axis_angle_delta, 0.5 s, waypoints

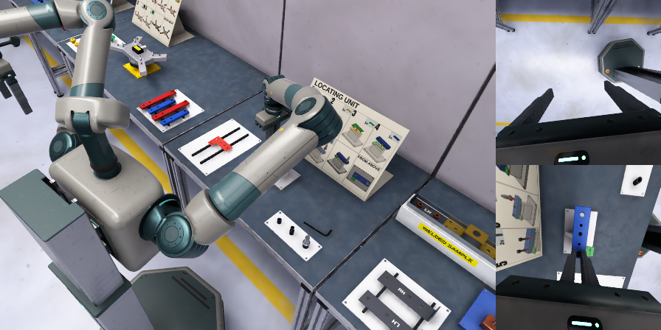R 616 -120 126, 0 0 -100, -98 22 0, 12. L 78 571 315, 0 0 -100, 0 -100 0, 128. Base. Camera -199 -664 1069, 53 43 -73, 63 -78 0

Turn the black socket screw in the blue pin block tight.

right position: 0.0 0.0 0.2; rotation: -0.01 0.02 -1.00 7.6; gripper: 0.0
left position: 0.0 0.0 0.0
base: 0.0 0.0 0.0
